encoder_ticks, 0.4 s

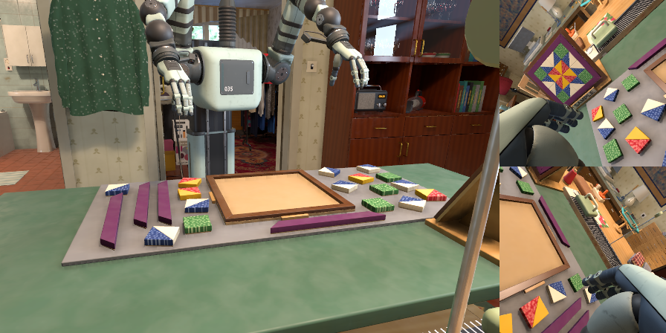R joints 161 -2 -39 125 -32 -5 -20, 448 -339 210, 0 0 -100, 100 0 0, 81, tips 13 -10 103, 18 89 104, 3 89 105, -11 90 102. L joints 157 3 25 101 25 -20 2, 552 108 273, 0 0 -100, -100 0 0, 81, tips 13 10 103, 18 -89 104, 3 -89 105, -11 -90 102. Torso joints 680. Base. Camera 1210 -614 297, -82 51 -28, 53 85 1
3881,2030,1609,3474,1683,1992,1823,81,13,-10,103,18,89,104,3,89,105,-11,90,102,3836,2086,2336,3200,2332,1822,2066,81,13,10,103,18,-89,104,3,-89,105,-11,-90,102,680,0,0,2048

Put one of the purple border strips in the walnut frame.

3877,2030,1612,3468,1684,1989,1827,81,13,-10,103,18,89,104,3,89,105,-11,90,102,3830,2084,2335,3193,2331,1820,2064,81,13,10,103,18,-89,104,3,-89,105,-11,-90,102,680,7,3,2035
